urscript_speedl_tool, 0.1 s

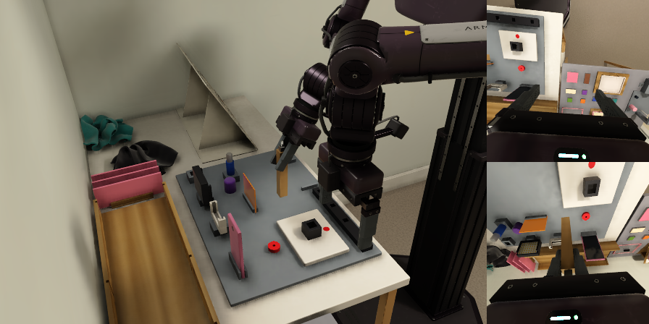R 50 567 829, -48 86 -17, 34 0 -94, 20. L 140 485 540, 0 100 0, 35 0 -94, 110. Base. Camera 777, -3 56 83, 100 6 0

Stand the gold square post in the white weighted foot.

speedl(in_tool([0.130, 0.180, 0.017, 0.00, 0.00, 0.00]), a=5) # right
rq_move(255) # right
speedl(in_tool([0.000, 0.000, 0.000, 0.00, 0.00, 0.00]), a=5) # left
rq_move(0) # left
set_base([0.000, 0.000, 0.00])
